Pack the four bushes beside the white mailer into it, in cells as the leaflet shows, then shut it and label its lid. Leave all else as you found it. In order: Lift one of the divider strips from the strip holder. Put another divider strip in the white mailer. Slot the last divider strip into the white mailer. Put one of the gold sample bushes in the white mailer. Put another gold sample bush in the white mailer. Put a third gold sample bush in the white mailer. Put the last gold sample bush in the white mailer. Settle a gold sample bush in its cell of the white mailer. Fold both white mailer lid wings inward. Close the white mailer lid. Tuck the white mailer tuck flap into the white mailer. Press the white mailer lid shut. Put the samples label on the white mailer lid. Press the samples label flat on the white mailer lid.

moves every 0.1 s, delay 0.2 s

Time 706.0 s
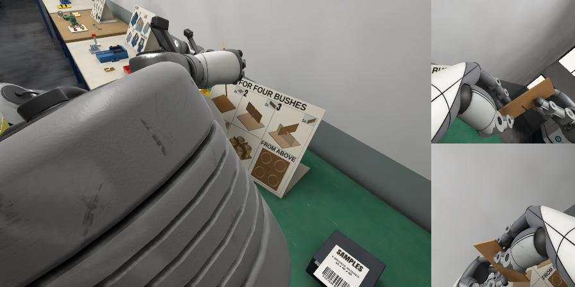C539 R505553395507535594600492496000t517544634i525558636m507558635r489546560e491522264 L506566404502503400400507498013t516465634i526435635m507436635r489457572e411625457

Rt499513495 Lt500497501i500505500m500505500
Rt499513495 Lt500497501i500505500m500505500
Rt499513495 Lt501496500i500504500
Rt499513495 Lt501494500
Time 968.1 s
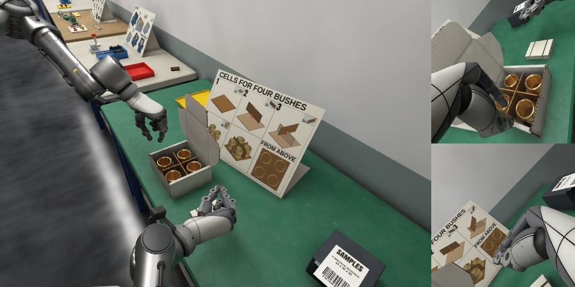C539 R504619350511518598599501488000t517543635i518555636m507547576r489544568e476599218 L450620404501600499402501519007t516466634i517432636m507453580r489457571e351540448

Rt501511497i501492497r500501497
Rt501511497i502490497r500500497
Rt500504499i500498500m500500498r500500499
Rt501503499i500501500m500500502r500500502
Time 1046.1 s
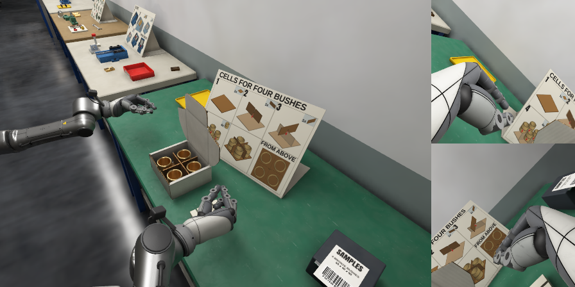C539 R504619351511518598599501488000t517544635i518556636m507547580r489543571e476599218 L438619448595517473473500404000t517462634i517438635m507453580r489456571e308623395

Rt502515495i503486495m500500497r500500497
Rt501514495i502487495m500500497r500500497
Rt501512496i501488496m500500497r500500497
Rt501510496i501489496m500500497r500501497
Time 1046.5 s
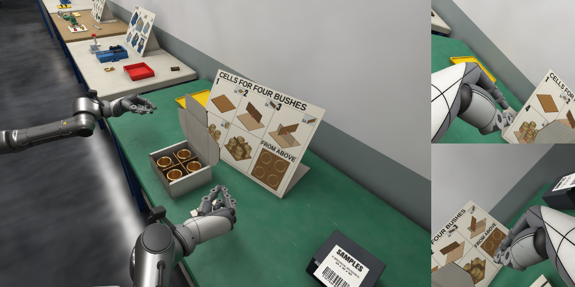C539 R504619351511518598599501488000t518545635i519556636m507547575r489543567e476599218 L438619448595517473473500404000t517462634i517438635m507453580r489456571e308623395

Rt501511496m500500497
Rt501510497i502490497m500501498
Rt501513496i502487496m500501498r500501499
Rt501512496i501488496r500501499
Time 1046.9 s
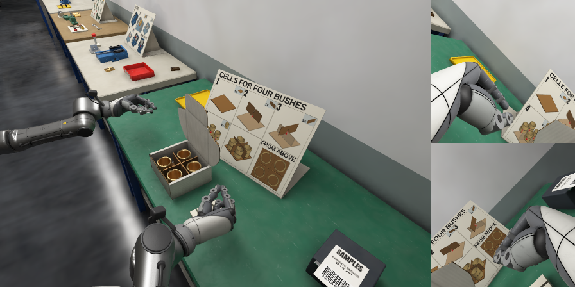C539 R504619351511518598599501488000t518545635i518556636m507547571r489544563e476599218 L438619448595517473473500404000t517462634i517438635m507453580r489456571e308623395

Rt501509497i501492497m500500501
Rt501510497i501491497r500500501
Rt501510497
Rt501511496i502489496
Rt501509497i501492497
Rt501509497m500500501r500500501
Rt501513496i502488496r500500501
Rt501514495i502486495m500500499r500501499
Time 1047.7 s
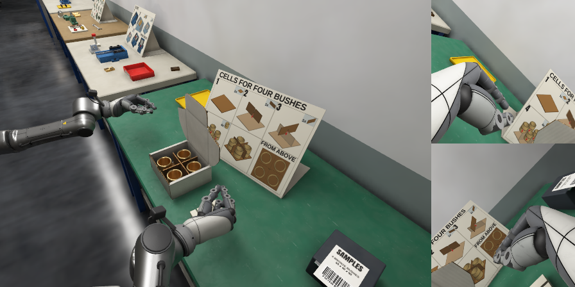C539 R504619351511518598599501488000t517544635i518556636m507548572r489545564e476599218 L438619448595517473473500404000t517462634i517438635m507453580r489456571e308623395

Rt501512496i502488496m500500498r500501498
Rt501509497i502492497m500500499r500500499
Rt501509497m500500501r500499501
Rt500504499i500497499m500499503r500499502
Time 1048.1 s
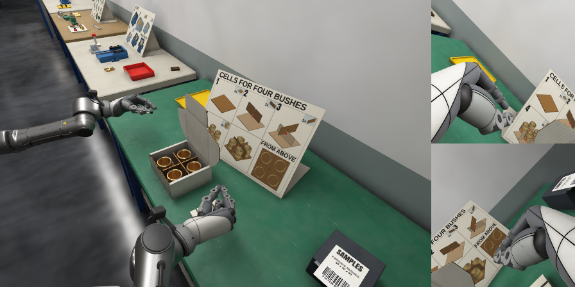C539 R504619351511518598599501488000t518545635i518556636m507548571r489546563e476599218 L438619448595517473473500404000t517462634i517438635m507453580r489456571e308623395

Rt500503499i499500500m500499505r500499504
Rm500499506r500499505
Rm500500505r500499505
Rt501509497i501494498
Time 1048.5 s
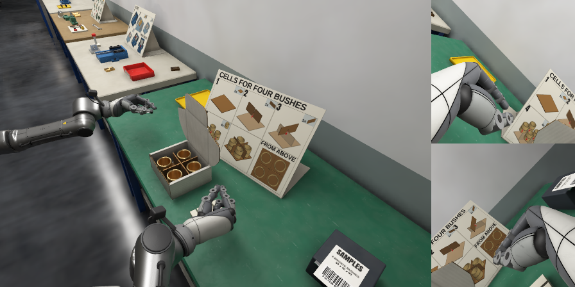C539 R504619351511518598599501488000t517543635i518555635m507547574r489545565e476599218 L438619448595517473473500404000t517462634i517438635m507453580r489456571e308623395

Rt501510497i501492497m500500499r500500499
Rt501509498i501494498m500500497
Rt501503499i500501500m500500499r500500499
Ri500501500m500500502r500500502
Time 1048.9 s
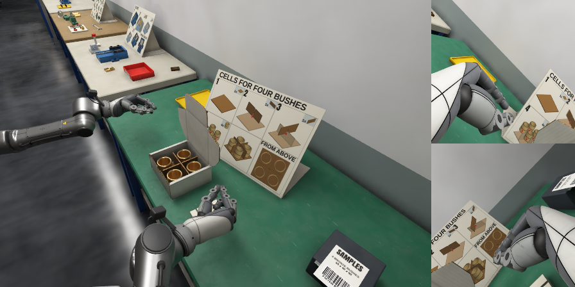C539 R504619351511518598599501488000t517543635i518555635m507547578r489544569e476599218 L438619448595517473473500404000t517462634i517438635m507453580r489456571e308623395

Rt501504499m500500503
Rr500500502
Rm500500501
Rm500500501r500500501
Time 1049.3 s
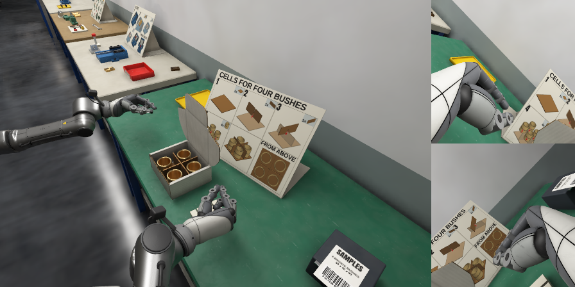C539 R504619351511518598599501488000t517542635i518554635m507547578r489544570e476599218 L438619448595517473473500404000t517462634i517438635m507453580r489456571e308623395

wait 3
R501501512 L511501496t500498500i500502500e511502501
R503504525 L524503491t500496500i500504500
R506506537 L537505489
R509505542 L543505489t500497500i500504500
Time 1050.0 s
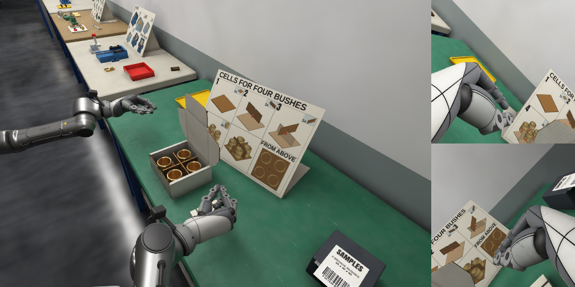C539 R504619352511518598599501488000t517542636i518554635m507547580r489544571e476600220 L440619447595517473472500404000t517461634i517438635m507453580r489456571e309623395

R512503542 L544503492t500497500i500504500
R513501539 L541501495t500497500
R508499533 L534499494t500497500i500503500
R500498526 L525498491t500497499i501505499
